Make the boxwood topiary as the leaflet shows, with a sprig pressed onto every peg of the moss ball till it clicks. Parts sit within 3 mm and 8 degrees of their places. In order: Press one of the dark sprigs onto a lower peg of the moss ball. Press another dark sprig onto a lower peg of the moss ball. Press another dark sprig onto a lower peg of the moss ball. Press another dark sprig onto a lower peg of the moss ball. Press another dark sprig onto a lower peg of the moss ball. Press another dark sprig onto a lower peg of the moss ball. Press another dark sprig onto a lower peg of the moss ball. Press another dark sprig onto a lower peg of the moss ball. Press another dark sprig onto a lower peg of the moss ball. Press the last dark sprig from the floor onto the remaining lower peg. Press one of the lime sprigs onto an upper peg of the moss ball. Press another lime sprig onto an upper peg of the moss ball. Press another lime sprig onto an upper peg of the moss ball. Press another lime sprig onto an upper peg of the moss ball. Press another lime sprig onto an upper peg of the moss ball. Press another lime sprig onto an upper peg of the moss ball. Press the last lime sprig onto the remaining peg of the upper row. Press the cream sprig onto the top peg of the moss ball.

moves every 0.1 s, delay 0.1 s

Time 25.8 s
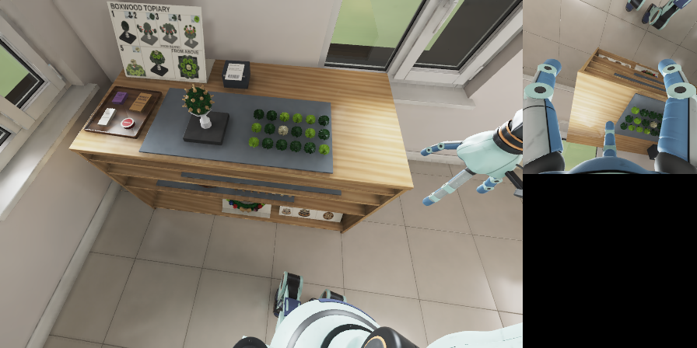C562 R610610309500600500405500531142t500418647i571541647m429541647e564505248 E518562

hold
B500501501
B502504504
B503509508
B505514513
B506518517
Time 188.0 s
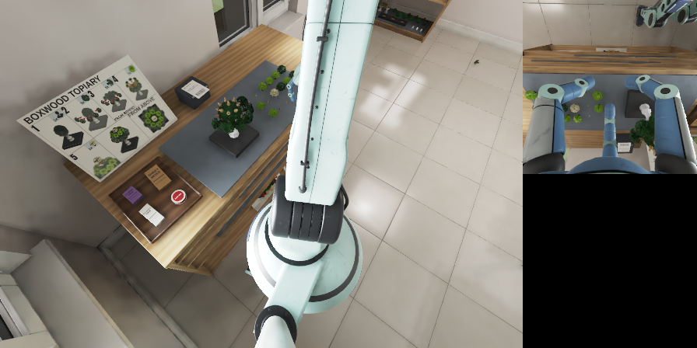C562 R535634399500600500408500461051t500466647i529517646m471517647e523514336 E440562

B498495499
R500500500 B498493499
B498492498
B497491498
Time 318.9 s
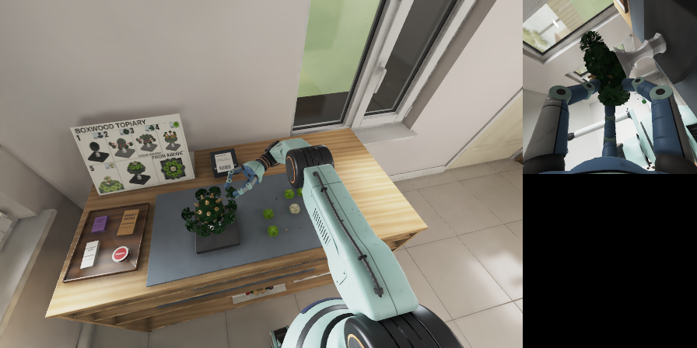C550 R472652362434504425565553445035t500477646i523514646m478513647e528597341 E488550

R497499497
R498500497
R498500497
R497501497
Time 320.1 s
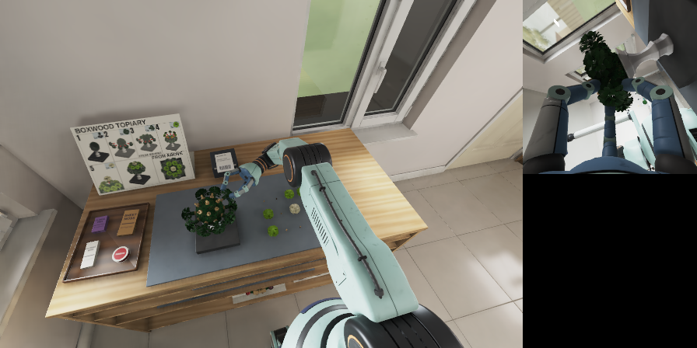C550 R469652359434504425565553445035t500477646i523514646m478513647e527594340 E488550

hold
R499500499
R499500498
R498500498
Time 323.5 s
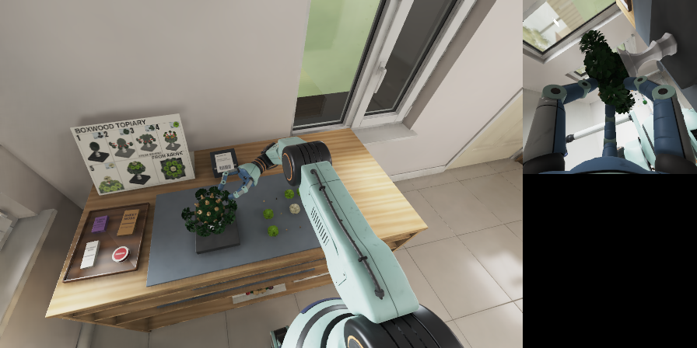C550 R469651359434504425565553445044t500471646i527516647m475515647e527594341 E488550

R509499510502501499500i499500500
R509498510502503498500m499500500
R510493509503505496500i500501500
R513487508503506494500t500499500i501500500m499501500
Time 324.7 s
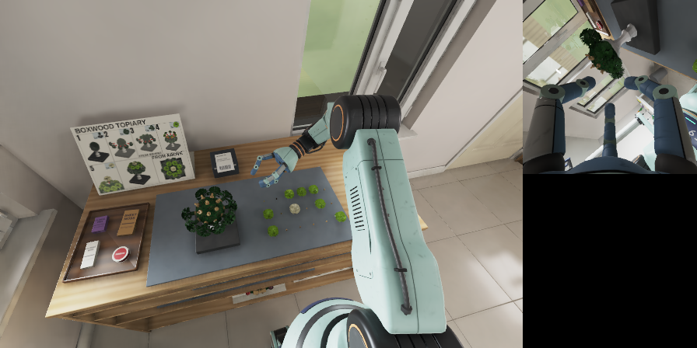C550 R503638364422537450561532428049t500467647i528516647m472516647e551552332 E488550

R550490493502510485500
R550491493502510485500
R550491493502510485500
R550492493503510485500m500501500
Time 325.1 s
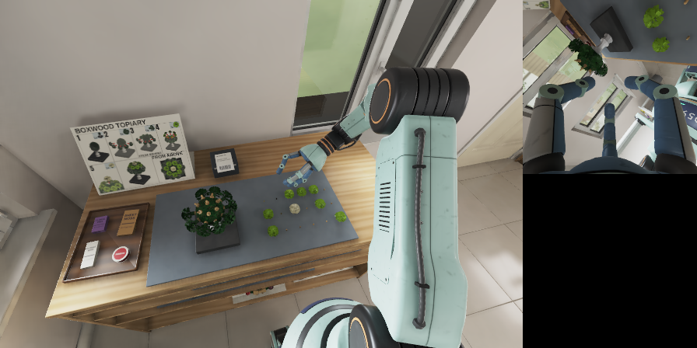C550 R525634362425555464554521419050t500467646i529516647m471516647e561537322 E488550

R550493492503510485500
R550493491503509485500
R551494490503509485500
R550495491503510485500
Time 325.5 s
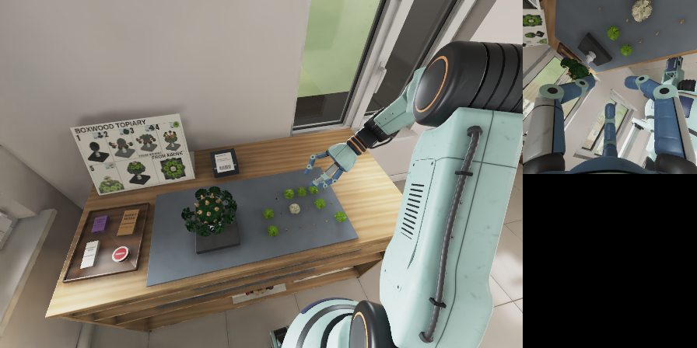C550 R547632358434572479545515412050t500467646i529516647m472517647e567527310 E488550

R551495491503510485500
R551496491503509485500
R552496491503510485500
R551496491503510485500
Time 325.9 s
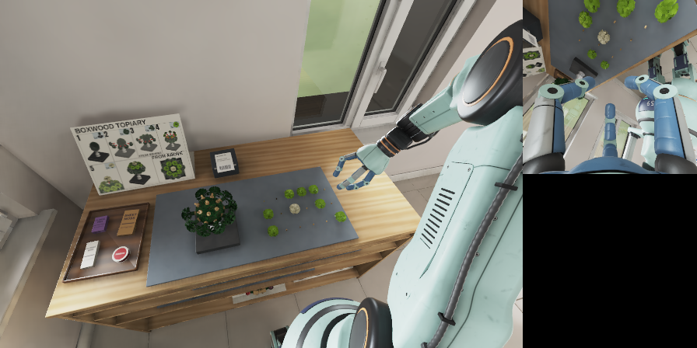C550 R570630354448585491533511406050t500467646i529516647m472517647e571520300 E488550

R551496491503509485500
R550497491503509485500t500499500m499500500
R550497492503509486500
R551497491503509486500
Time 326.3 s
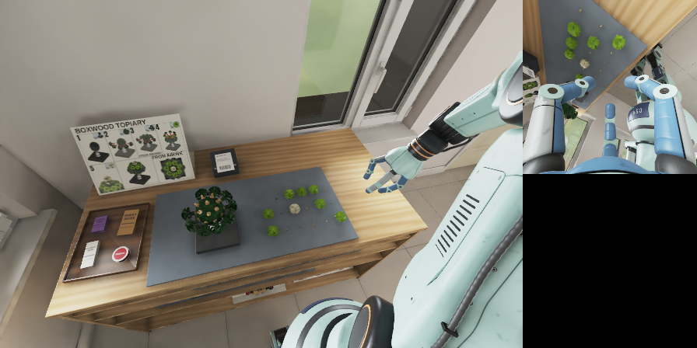C550 R592629350467594502521510403051t500467646i529516647m471517647e574516292 E488550

R552497491502508486500
R550498491502508486500
R549498491502508486500
R550498491502508487500
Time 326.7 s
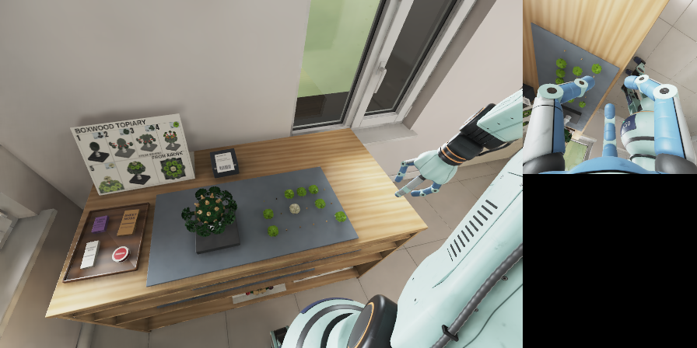C550 R614628346486599509510510401051t500466646i529516647m471517647e576515288 E488550

R551498491502507487500
R551498492502507487500
R551498492502507487500
R552498492502507487500
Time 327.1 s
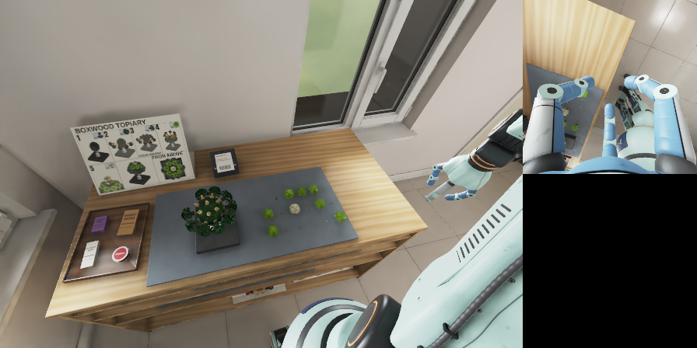C550 R637627342506599512501512401051t500466646i529516647m471517647e581516286 E488550

R550499492502506488500
R550500492502505488500
R548499492503505489500
R544499493502505490500
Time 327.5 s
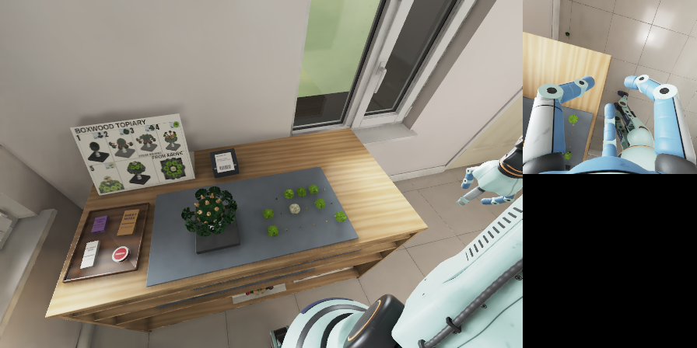C550 R659626338524596514495516401051t500466646i529516647m471517647e587518285 E488550

R535500495501503492500
R525500497501502494500
R512500499501501496500
hold
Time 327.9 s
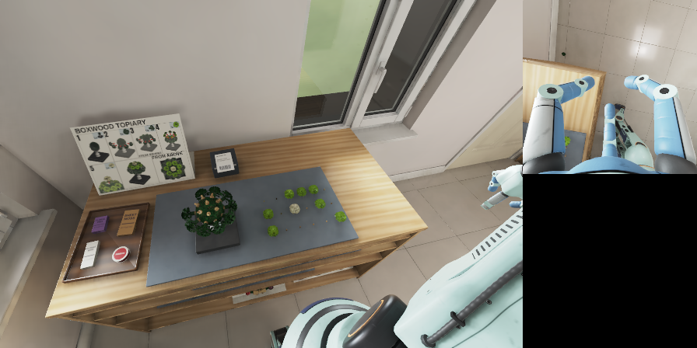C550 R673626336533593515492519402051t500466646i529516647m471517647e591520285 E488550

hold
hold
hold
hold
R500500501
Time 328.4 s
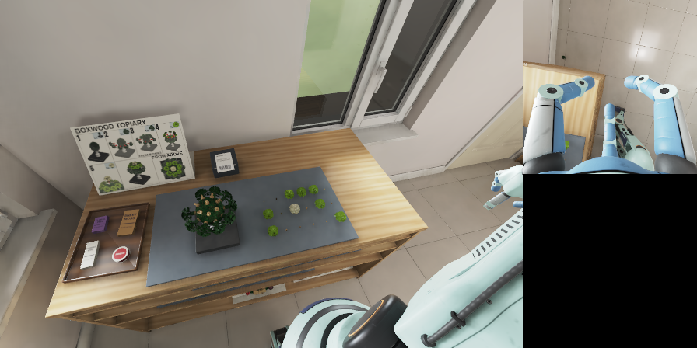C550 R673625336534593516492519402051t500466646i529516647m471517647e591520285 E488550

hold
hold
hold
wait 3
R500499500
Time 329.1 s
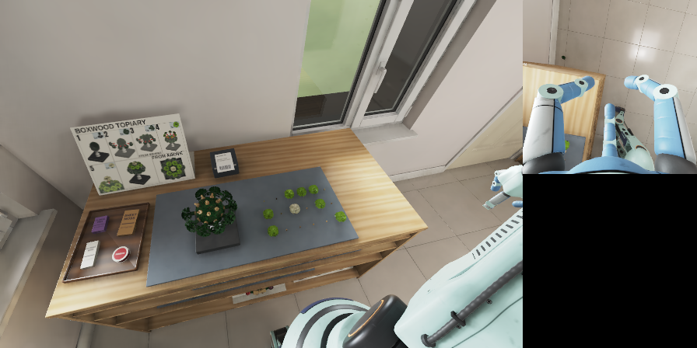C550 R673625336534593516492519402051t500466646i529516647m471517647e591520285 E488550

hold
R500500500 B500499500
B500498500
B499495500
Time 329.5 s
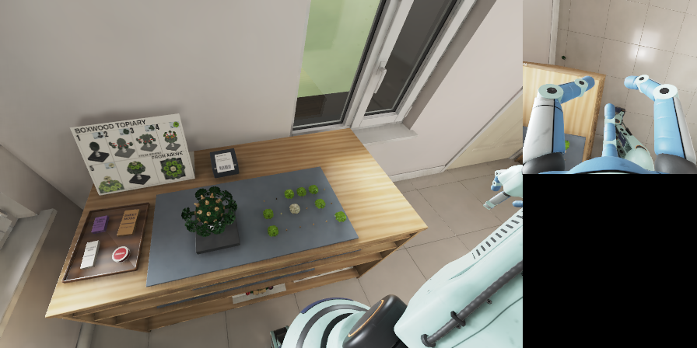C550 R673625336535593516492519402051t500466646i529516647m471517647e591520285 E488550

B498493500
B498491501
B498489501
B498487501
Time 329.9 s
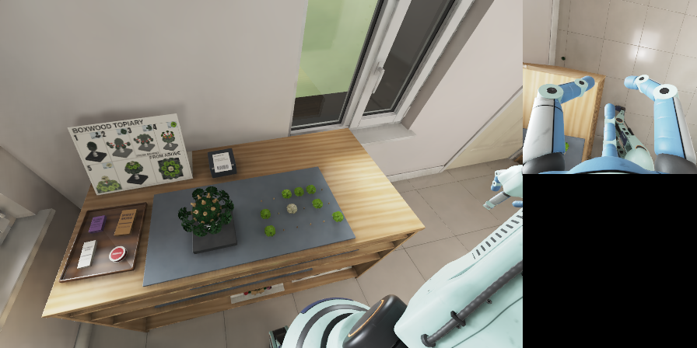C550 R673625336535593516492519402051t500466646i529516647m471517647e591520286 E488550

B497485501
B497483501
B496482501
B496480501
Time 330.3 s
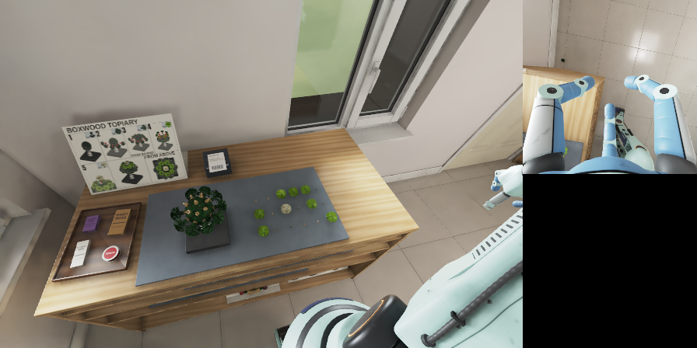C550 R673625336535593516492519402051t500466646i529516647m471517647e591520285 E488550

B496478501
B495476501
B495474502
B495472502
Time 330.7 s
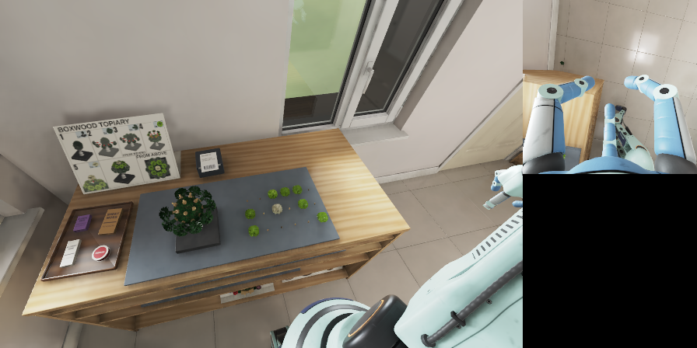C550 R673625336534593516492519402051t500466646i529516647m471517647e591520286 E488550

B494470502
B494469502
B494468502
B493467502
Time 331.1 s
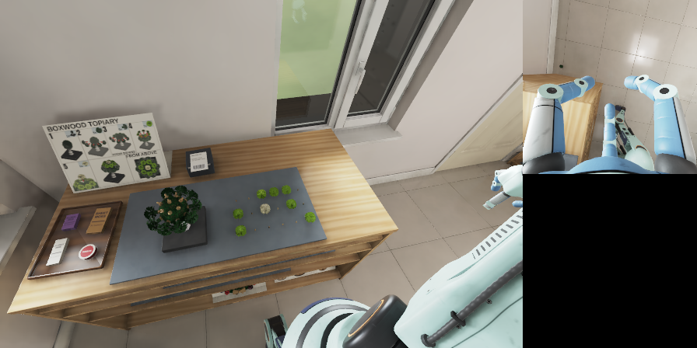C550 R673625336535593516492519402051t500466646i529516647m471517647e591520286 E488550

B493466502
B493465502
B493463502
B493463502
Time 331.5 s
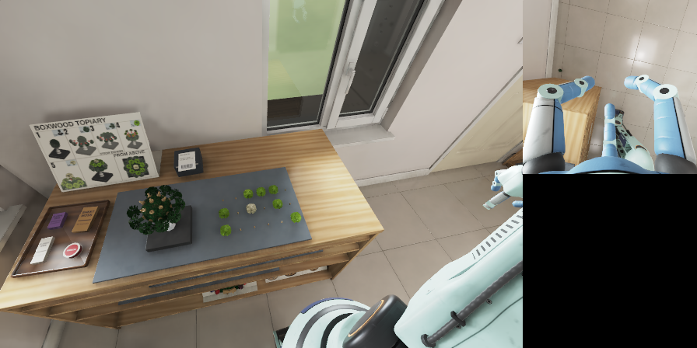C550 R673625336534593516492519402051t500466646i529516647m471517647e591520285 E488550

B492461502
B492461502
B492460503
B493460503
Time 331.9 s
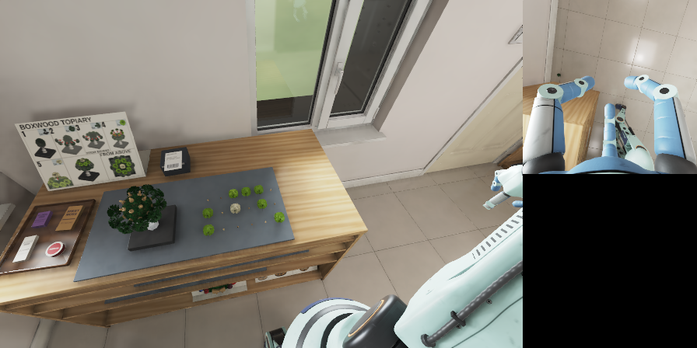C550 R673625336534593516492519402051t500466646i529516647m471517647e591520286 E488550

B492459502
B492460502
B492460503
B492459503
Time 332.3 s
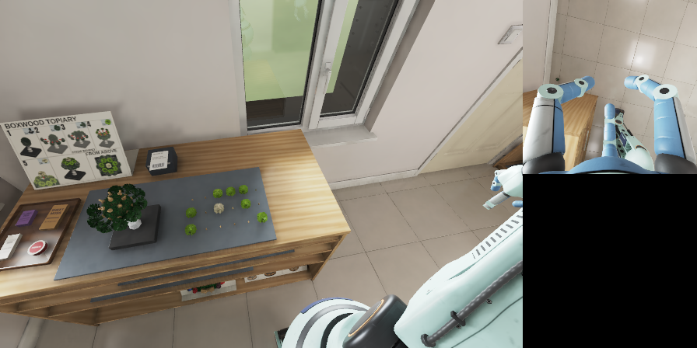C550 R673625336534593516492519402051t500466646i529516647m471517647e591520286 E488550

B492459502
B492460502
B492459502
B492460503
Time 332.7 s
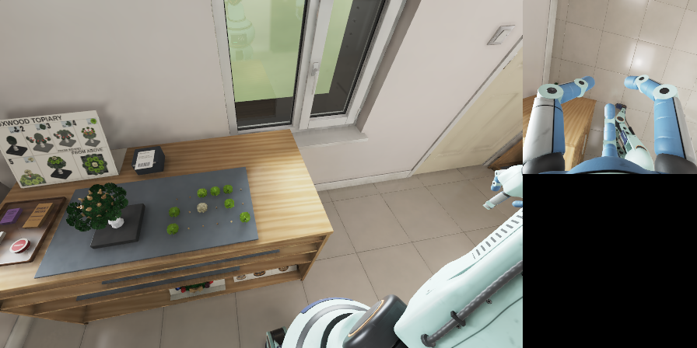C550 R673625336534593516492519402051t500466646i529516647m471517647e591520286 E488550

B493461503
B493462502
B493463502
B492462502
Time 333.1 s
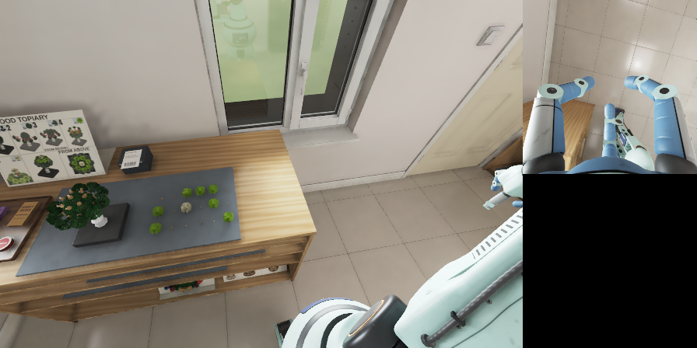C550 R673625336534593516492519402051t500466646i529516647m471517647e591520285 E488550

B493463502
B493464502
B493467502
B493467502
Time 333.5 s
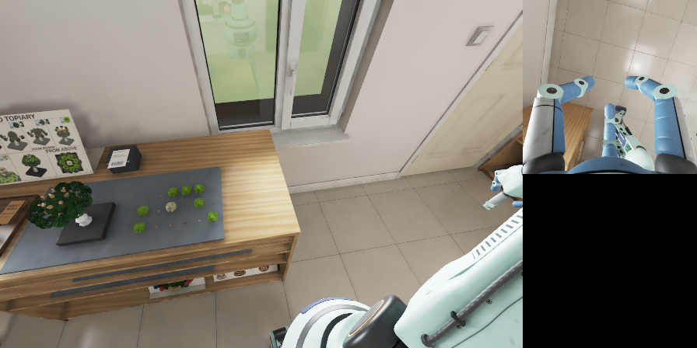C550 R673625336534593516492519402051t500466646i529516647m471517647e591520285 E488550

B494468502
B494470502
B494471502
B495473502
